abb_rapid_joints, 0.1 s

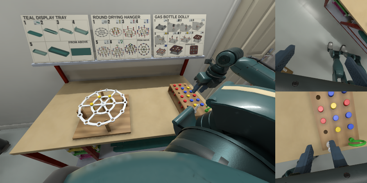R joints 108 130 -92 124 82 -95 23, 199 -554 1073, 19 -10 -98, -51 -86 -1, 35. L joints -24 116 29 103 114 -87 24, 406 398 1162, 0 0 -100, 0 -100 0, 110. Torso joints 475. Base. Head -37 42. Camera 96 -51 1410, 59 -45 -67, -61 -79 0
T_ROB_R: MoveAbsJ [107.5,129.8,-91.7,123.5,82.4,-94.6,23.2], vmax, fine, tool0;
T_ROB_R: g_MoveTo 35.5;
T_ROB_L: MoveAbsJ [-23.7,116.0,28.7,102.9,113.7,-87.3,24.1], vmax, fine, tool0;
T_ROB_L: g_MoveTo 110.0;
Set_torso [475.1];
Set_base [0.0,0.0,0.0];
Set_head [-37.4,41.7];

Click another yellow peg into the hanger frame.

T_ROB_R: MoveAbsJ [106.8,134.6,-92.2,118.2,81.3,-92.3,13.3], vmax, fine, tool0;
T_ROB_L: MoveAbsJ [-23.7,116.2,28.8,102.8,113.8,-87.4,24.0], vmax, fine, tool0;
Set_base [-0.1,-0.2,0.0];
